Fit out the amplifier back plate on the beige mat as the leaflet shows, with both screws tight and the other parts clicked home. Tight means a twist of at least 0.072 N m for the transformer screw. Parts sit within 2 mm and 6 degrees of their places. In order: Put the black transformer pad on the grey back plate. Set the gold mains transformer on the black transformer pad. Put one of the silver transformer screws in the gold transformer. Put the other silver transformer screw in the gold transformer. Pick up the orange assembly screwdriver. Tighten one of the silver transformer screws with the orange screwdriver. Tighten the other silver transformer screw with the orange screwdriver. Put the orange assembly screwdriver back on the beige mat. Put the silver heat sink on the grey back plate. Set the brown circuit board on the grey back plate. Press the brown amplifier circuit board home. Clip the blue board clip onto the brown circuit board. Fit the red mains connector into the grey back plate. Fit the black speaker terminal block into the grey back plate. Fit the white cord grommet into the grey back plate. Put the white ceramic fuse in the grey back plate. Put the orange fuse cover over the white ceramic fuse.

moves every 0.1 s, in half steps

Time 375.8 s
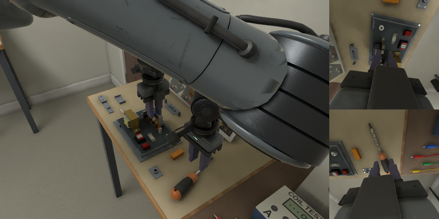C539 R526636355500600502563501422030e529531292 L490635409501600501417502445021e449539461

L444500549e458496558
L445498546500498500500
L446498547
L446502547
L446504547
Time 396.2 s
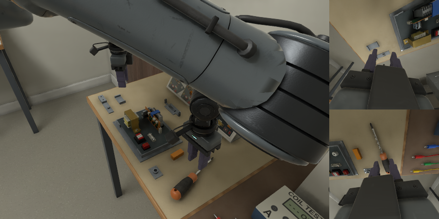C539 R525636357500600502563501422030e529531293 L461627445500600501497501400040e412529494

R479510543
R475514551
R471518555
R471520552
R471518552
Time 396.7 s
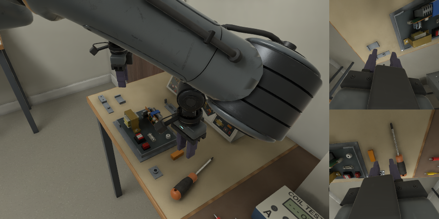C539 R517641371500600501563501422030e529538306 L461627446500600501497501400040e412529494

R473520551
R480532541e493520546
R487542527
R492542512 L500500500
R495536504
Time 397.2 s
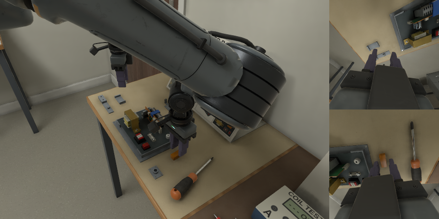C539 R513651379500600501563501422030e526544317 L461627446500600501497501400040e412529494

R500520500
hold
hold
hold
R498500501
R497504503
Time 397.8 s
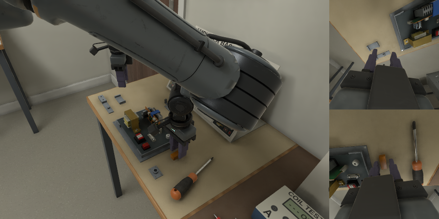C539 R513652379500600502563501422030e525546317 L461627446500600501497501400040e412529494

R494506502
R494508500
R497510500
R500510500
R500510500
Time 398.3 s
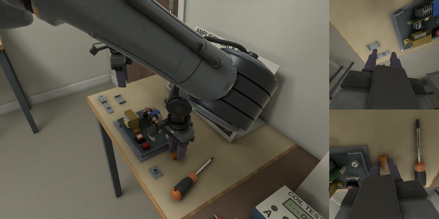C539 R512654379500600502563501422030e524547318 L461627446500600501497501400040e412529494

R500508500
R500506500
R500502500
hold
R500500500500502500500
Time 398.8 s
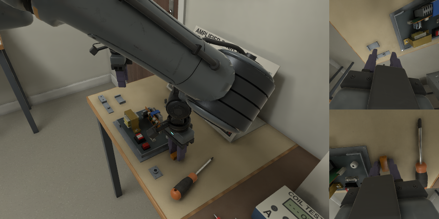C539 R512656379500600502563501422030e524547318 L461627446500600501497501400040e412529494

hold
hold
R501500502500500500494
R503500500
R503500500500500500494
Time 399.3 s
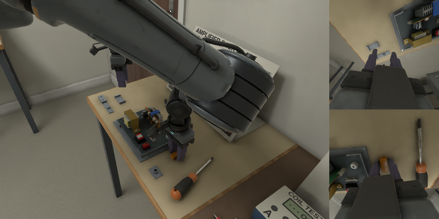C539 R512656379500600502562501422027e524547318 L461627446500600501497501400040e412529494

hold
R500500500500500500494
hold
R500500500500500500494
hold
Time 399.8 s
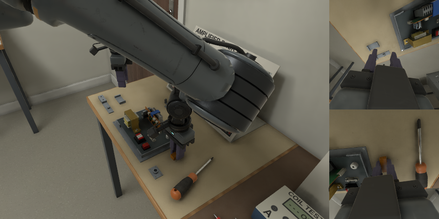C539 R513656379500600502562501422017e524547318 L461627446500600501497501400040e412529494

R500500500500500500494
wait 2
R500486500
R497472500500498500500
R497462500500494500500
R493460501500490500500
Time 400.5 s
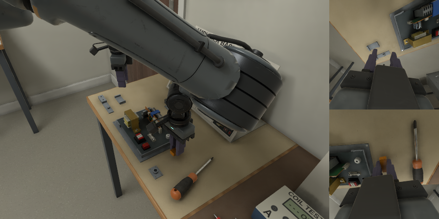C539 R512649379500600502564501424017e525545317 L461627446500600501497501400040e412529494

R490462504500480500500e514478504
R488468505500472500500
R485474508500468500500
R484478509498466501500
R482484510500466500500
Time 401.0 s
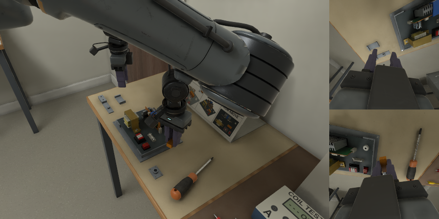C539 R509641382500600502583501445017e528541319 L461627446500600501497501400040e412529494

R484488512500468500500
R484494509500468500500
R485496510500468500500
R484496512500468500500
R482496513500468500500
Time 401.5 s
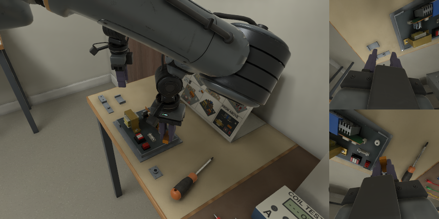C539 R505640384499600502595501470017e528540323 L461627446500600501497501400040e412529494

R481498514500468500500e503492524
R482498513500468500500
R483498515500468500500
R483500515500468500500
R484502512500468500500
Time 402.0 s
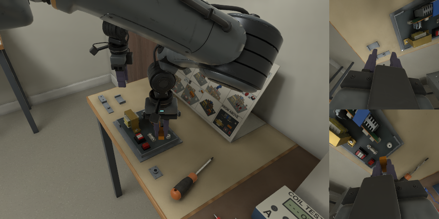C539 R500640389499600502600501501017e528539329 L461627446500600501497501400040e412529494

R484502512500466500500
R484500512500466500500
R483498515500468500500
R485498513500468500500
R486500515500468500500
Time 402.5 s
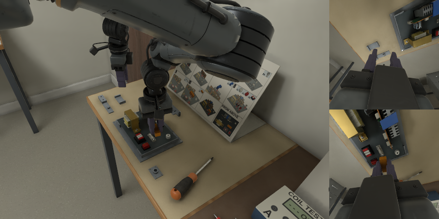C539 R495640393498600501593501536017e528538335 L461627446500600501497501400040e412529494

R486504515500468500500
R485508513500470500500e497494524
R486522512500478500500
R489534512500488500500
R491536508
